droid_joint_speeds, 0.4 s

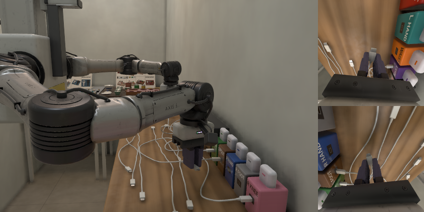R joints 75 56 -75 100 82 -93 112, 528 -331 57, 0 0 -100, -93 -36 0, 12. L joints 89 44 -90 101 -93 92 -47, 539 224 90, 2 6 -100, 97 -24 0, 15. Torso joints 272. Base. Camera 392 -934 333, 8 98 -21, 100 -8 1

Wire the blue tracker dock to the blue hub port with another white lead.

[0.07, 0.00, 0.03, 0.01, 0.05, -0.08, -0.67, 1.00, 0.00, -0.30, 0.02, -0.04, -0.01, -0.01, -0.47, 1.00, 0.000, 0.000, 0.000, 0.000]
